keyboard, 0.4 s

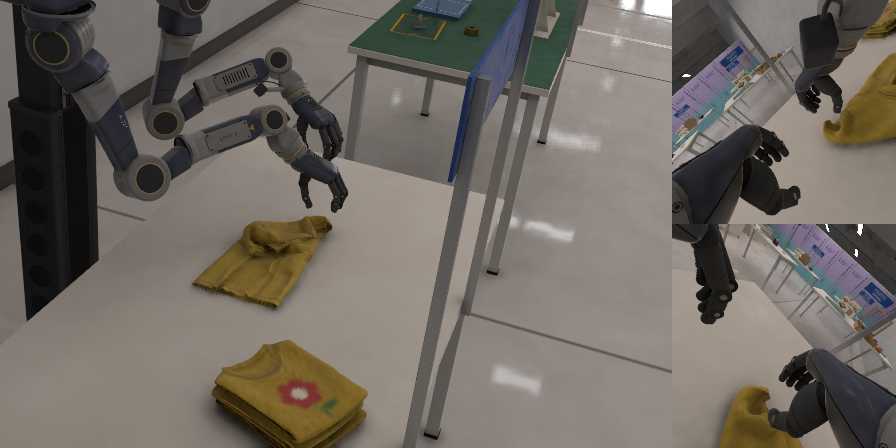R 72 962 1753, 11 99 0, 99 -11 1, 40, tips 15 19 124, 21 74 125, 4 74 125, -12 75 122, -27 77 109. L 54 924 1916, 15 98 -13, -78 20 60, 44, tips 15 -17 124, 21 -76 125, 4 -76 125, -13 -77 121, -28 -79 109. Base. Camera 1051, 5 50 86, 99 -11 0

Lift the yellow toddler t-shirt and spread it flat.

R> a19 r6 s41 e4 j1
